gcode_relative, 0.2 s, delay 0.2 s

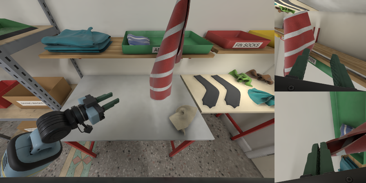R 559 -145 1342, 96 1 -29, -29 -5 -96, 3. L 464 109 985, 70 -69 -18, 70 71 0, 40. Base. Head 0 46. Camera 200 0 1298, 70 0 -72, 0 -100 0

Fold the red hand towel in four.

T1 G91 G1 X0.4 Y0.0 Z-0.1 A0.0 B0.0 C0.0 S6.0
